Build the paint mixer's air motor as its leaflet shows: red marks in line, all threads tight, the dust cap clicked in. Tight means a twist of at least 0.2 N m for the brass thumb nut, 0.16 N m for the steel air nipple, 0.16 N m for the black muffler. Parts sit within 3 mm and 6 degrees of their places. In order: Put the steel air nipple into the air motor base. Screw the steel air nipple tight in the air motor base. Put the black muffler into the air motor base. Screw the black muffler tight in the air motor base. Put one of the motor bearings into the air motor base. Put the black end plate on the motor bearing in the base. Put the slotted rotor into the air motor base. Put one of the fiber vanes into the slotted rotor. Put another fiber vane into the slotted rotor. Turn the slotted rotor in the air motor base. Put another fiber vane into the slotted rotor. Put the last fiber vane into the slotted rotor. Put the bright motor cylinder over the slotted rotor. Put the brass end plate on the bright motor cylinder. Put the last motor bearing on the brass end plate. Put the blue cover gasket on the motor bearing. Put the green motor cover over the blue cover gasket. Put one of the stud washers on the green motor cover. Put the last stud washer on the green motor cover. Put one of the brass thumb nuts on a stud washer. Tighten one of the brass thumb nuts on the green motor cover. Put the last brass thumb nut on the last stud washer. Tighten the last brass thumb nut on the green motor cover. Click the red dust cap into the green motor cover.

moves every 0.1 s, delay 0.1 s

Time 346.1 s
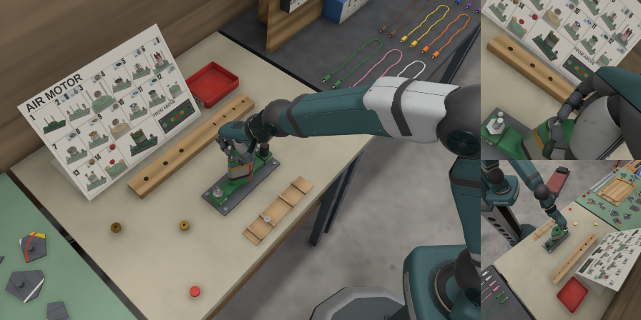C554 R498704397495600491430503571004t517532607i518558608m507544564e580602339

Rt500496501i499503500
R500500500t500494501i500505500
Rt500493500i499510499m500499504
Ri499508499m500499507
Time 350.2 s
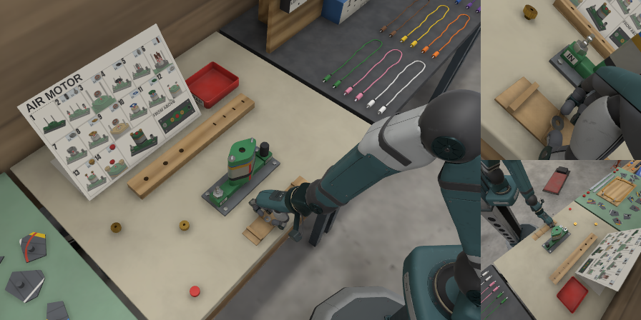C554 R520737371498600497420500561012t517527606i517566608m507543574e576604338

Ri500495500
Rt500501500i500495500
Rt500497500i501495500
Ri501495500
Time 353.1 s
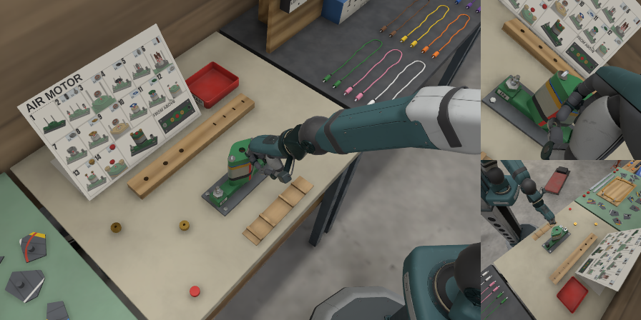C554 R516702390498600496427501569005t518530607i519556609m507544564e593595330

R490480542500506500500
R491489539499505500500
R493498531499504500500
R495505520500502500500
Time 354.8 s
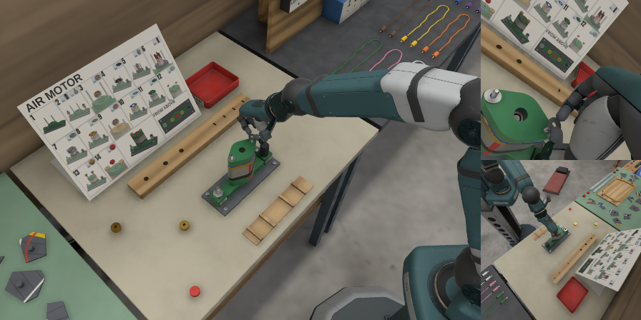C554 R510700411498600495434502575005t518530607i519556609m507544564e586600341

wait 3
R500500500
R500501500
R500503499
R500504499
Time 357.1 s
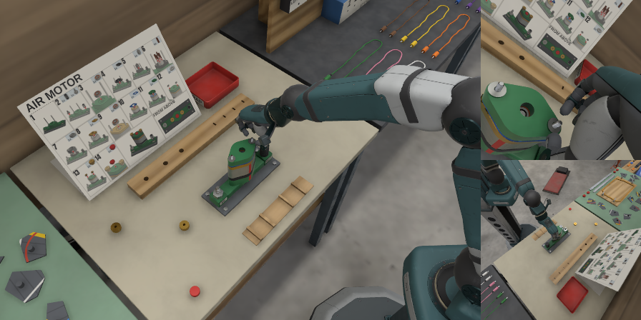C554 R510704411498600495434502575017t517524607i517568608m507543569e584601343

hold
hold
Rt500500501i500501502m500500502
Rt500494509i499508511m500501512
Rt500482517i501522517m499514535
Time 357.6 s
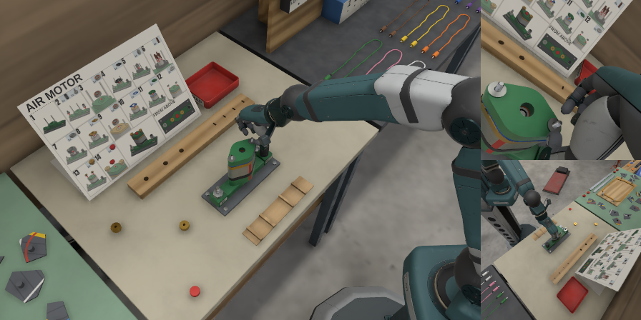C554 R510704411498600495434502575016t517525606i517569608m506543574e584601343

Rt501471516i503530514m498537547
Rt499469509i504524506m498558538
Rt499479501i504512500m499544518
Rt497490499i502506499m500527503
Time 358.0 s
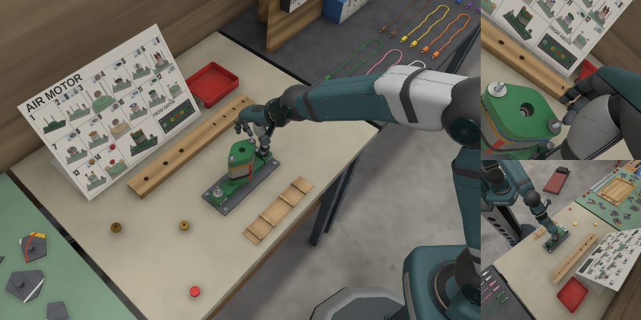C554 R510704411498600495434502575074t518498625i519599626m504575622e584602343

Rt498496499i501504499m500513500
hold
Rm500505500
R495495497500499500500t500501501i500498501m500500499
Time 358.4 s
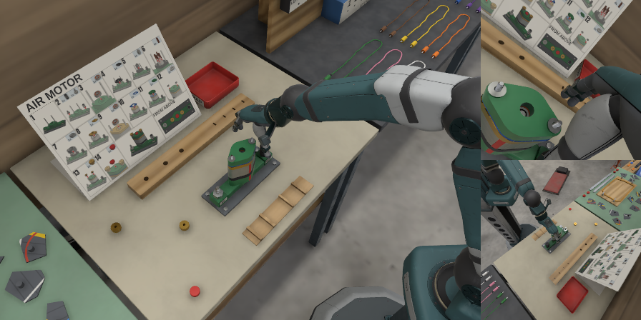C554 R510704411498600495434502575096t515488623i521606624m504605626e584601343

R486486492500497500500
R474479485501494500500i500499500
R463477478501491500500t500507502i500496501m500497500
R457482473501490500500t500506501i500494501m500494501
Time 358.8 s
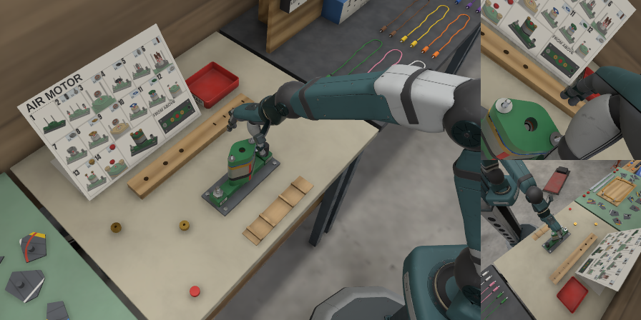C554 R505699408498600495431502572096t515489623i521604625m504605625e584601341

R455492472501490500500
R455503472501490500500t500504500i500495500m500494500
R454512472501490500500t500503500i500497500m500496500
R453519472501490501500t500504500i500497500m500496500
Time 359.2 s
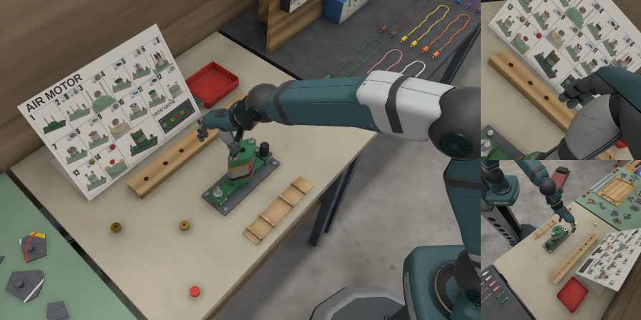C554 R487695398499600496421501562087t515496625i521597626m504599626e577603339

R451523472501491501500t500504500i500496500m500495500
R450523472501491501500m500495500
R450522473501491501500t500503500i500497500m500495500
R449521474501491501500t500509500i500497500m500495500
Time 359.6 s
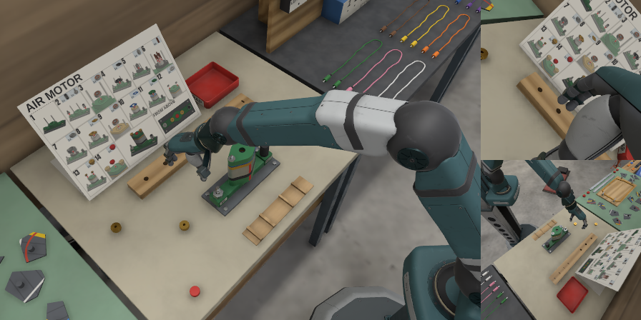C554 R468704387499600497414501550077t516500625i521593626m504593625e564611340

R449522474501492501500t500504500i500497500m500495500
R449523474501492501500t500510500i500490500m500495500
R449522474501492502500t500503500m500495500
R450521474501493502500t500509500i500490500m500495500
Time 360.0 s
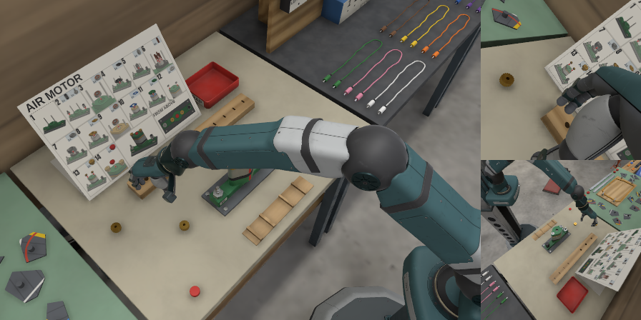C554 R447713377500600499408500539066t516507625i521588626m504587625e550625339

R452521475501493502500t500502500i500496500m500495500
R460521478501494501500t499502500i500495500m500495500
R470519483501496501500t499502500m500495500
R481517489m500495500
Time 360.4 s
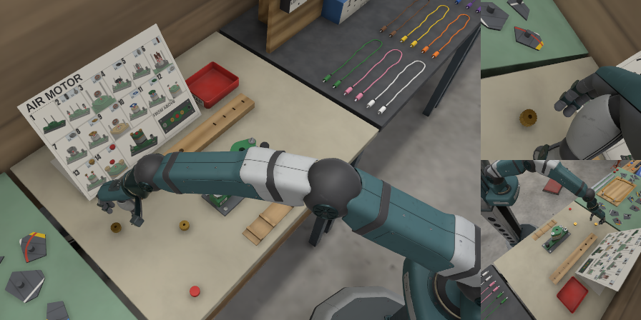C554 R428721367499600500405499530052t515513625i521579626m504581626e538643337

R491518495500499501500t500503500
R496515498t500501499i500498499m500499499
Rt501506499i500496499m500498499
R500501499500500501500t500502500i501500500m500499500
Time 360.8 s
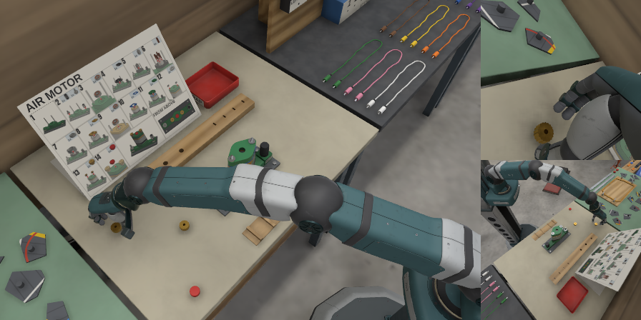C554 R423728365499600500404499528046t515515625i521576626m504577625e534653336

Rt500501500m500500501
hold
Ri500501500
R500503501
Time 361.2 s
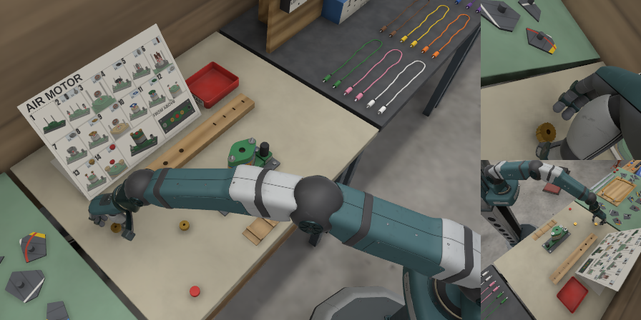C554 R423729364498600500404498528044t515517624i522576626m504576626e535653336

R501508502
R501512502
R500512501
R500510499
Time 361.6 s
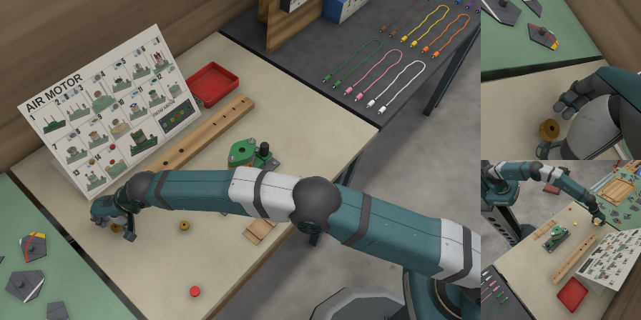C554 R423733365498600500404498528044t515517624i521576625m504577626e534655336

R501507499
hold
R500500500
hold
Rt500505500i500495500m500494500
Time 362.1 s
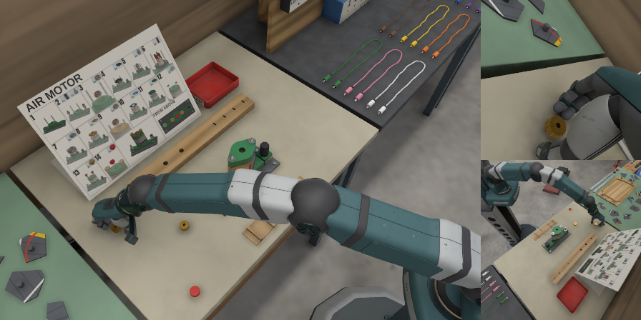C554 R423734365498600500404498528044t515517624i521576625m504577626e534655336

hold
Ri500495500m500494500
Rt500504500i500495500m500494499
Rt500504500i500495500m500494500
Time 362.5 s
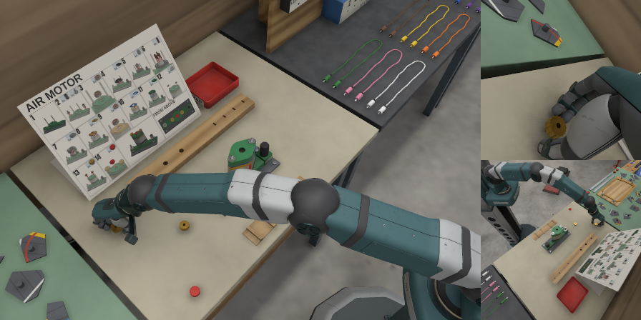C554 R423734365498600500404498528034t515522624i521571625m504570626e534655336

Rt500504500i500495500m500494500
Rt500504500i500495500m500495500
Rt500504500i500495500m500494500
Rt500504500i500495500m500494500
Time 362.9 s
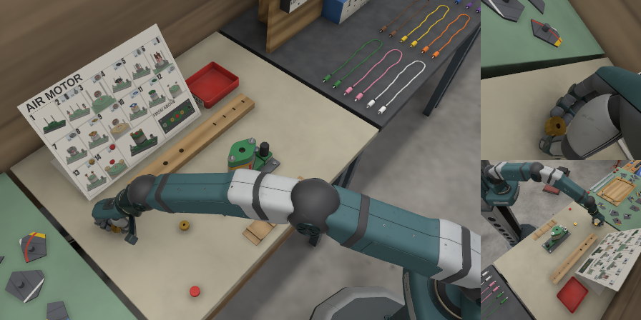C554 R423734365498600500404498528023t515526624i521565625m504564626e534655336

Rt500505500i500495500m500497500
R500496500t500501500i500499500
R500490501t500507498i500496498m500497498
R500488501t501513496i499493497m500495497
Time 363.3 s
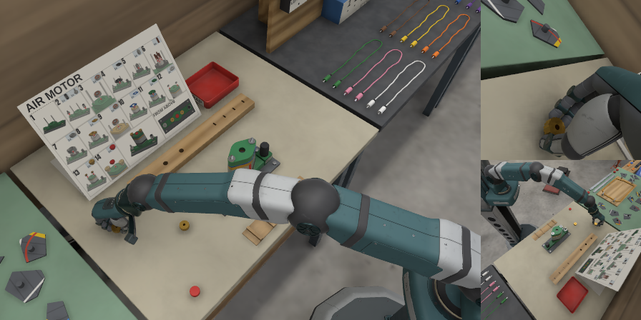C554 R423733365498600500404498528020t515527625i521562626m504561626e534655336

R500492501
hold
Rt500511497
hold
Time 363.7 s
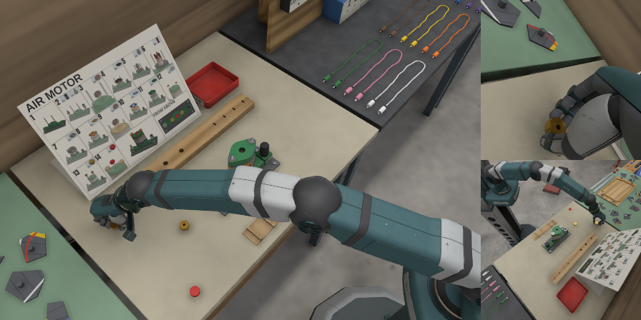C554 R423731365498600500404498528017t516528624i521561625m504561625e534654336

R506496502500500500500
R517491507500501500500
R528483512500503500500
R536476514500504500500
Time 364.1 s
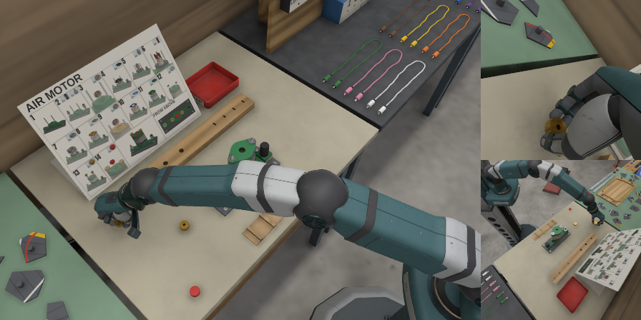C554 R428729367498600501404498529018t516528624i521561625m504561625e536649336

R541473516500504500500t500513497i500493498m501494498
R544474517500505499500t500514496i500492498
R545476518500505499500t501516496i500491498m501493498
R545476519500505499500i499491497
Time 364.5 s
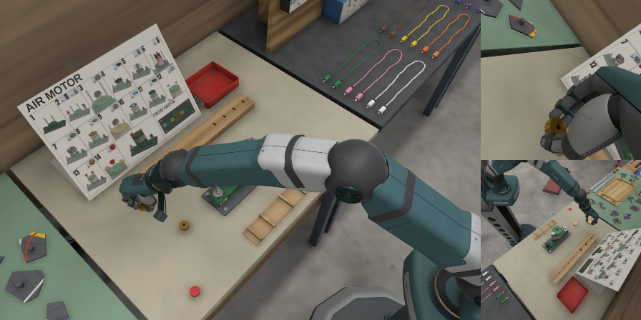C554 R444718373497600501407497536017t515529624i521561625m504561626e546629338

R545476520500505499500
R545477521500506499500
R545477521500506499500
R544474521500506499500
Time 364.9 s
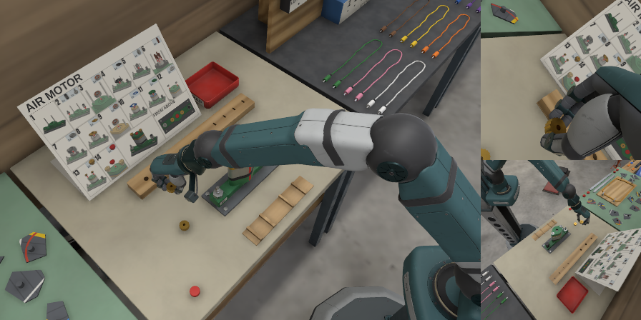C554 R465708382497600502410497544017t515529624i521561625m504561626e562612338

R543473521500506499500
R543474523500507499500
R543475523500507499500
R542475522500507499500
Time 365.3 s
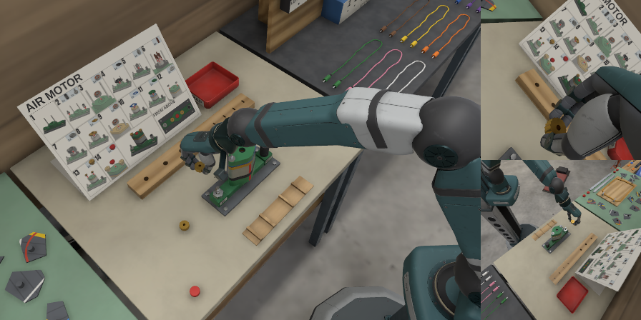C554 R480698389498600502414497551017t515529624i521561625m504561626e572605337

R537479518500506499500
R529486513500505499500
R520495508500504499500
R513502505t501511497i500495499m500494498
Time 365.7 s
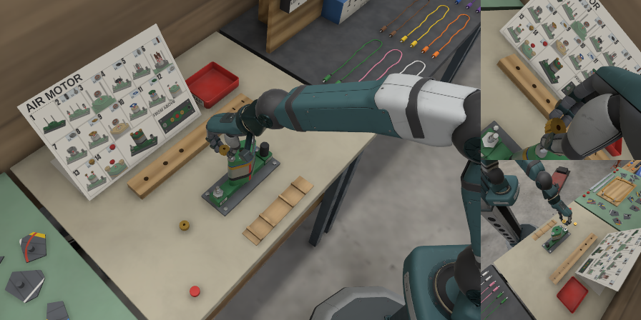C554 R493691394498600502418497557017t515529624i521560625m504561626e583599334

R508507503
R504509502
R502509501m500494497
hold
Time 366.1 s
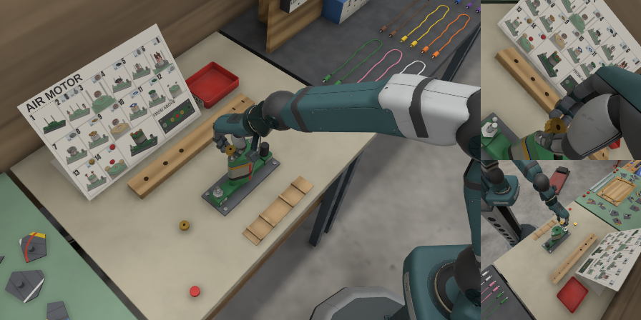C554 R496694395499600502419497558017t515529624i521561626m504561626e584599334

hold
hold
R501500501500501500500
R502501501
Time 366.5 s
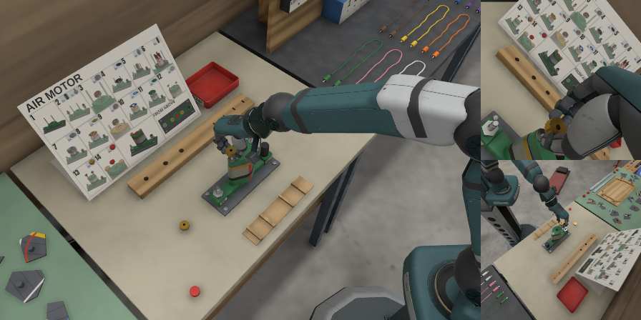C554 R497695396499600502419498559017t516528624i521561626m504561626e584599335

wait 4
R499499500
R499500500
R499501500
R499503500500500500500
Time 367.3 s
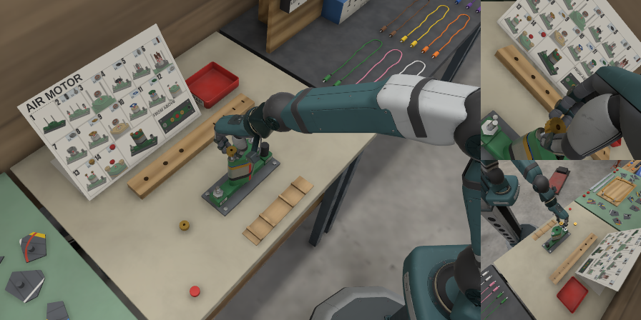C554 R497695396499600502419498559017t516528624i521561626m504561626e584599335

R499503500
R500502499
Rt500512497i500494498
Rt500511497
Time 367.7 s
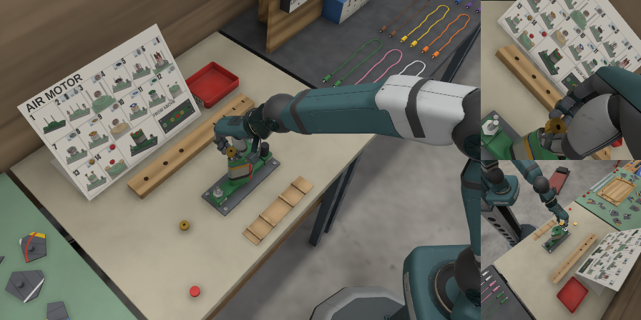C554 R497696396499600502419498559017t516528624i521561625m504561626e584599335

hold
R500500500
R500502500
R500504500
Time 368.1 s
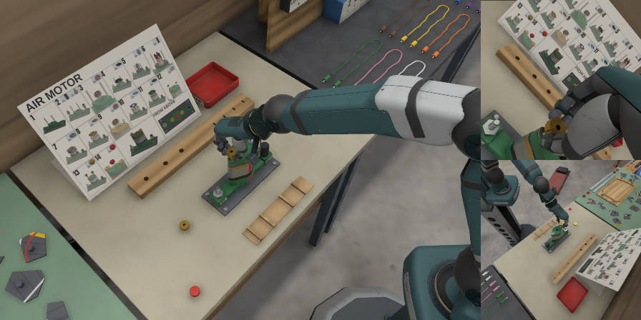C554 R497696395499600502419498559017t515528624i522560625m504561626e584599335

R500505500
R500504500500501501500
R500502500496507504500
R501500501492514507500t501514496
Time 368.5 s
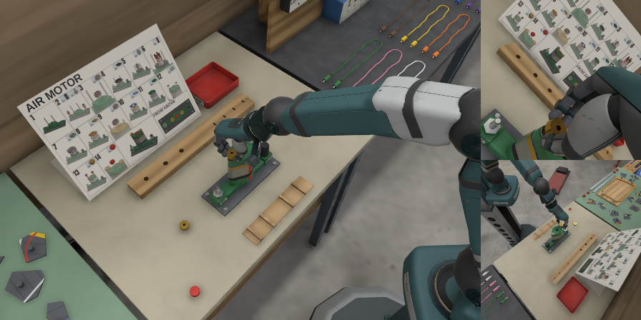C554 R497698396498600502419497559017t515528624i522560625m504560625e583599335

R502500502489519509500t502515496i499494498
R502500502489520511500t503517495i499493497m501493497
R503500502490520512500
R503500502491519513500t504516495
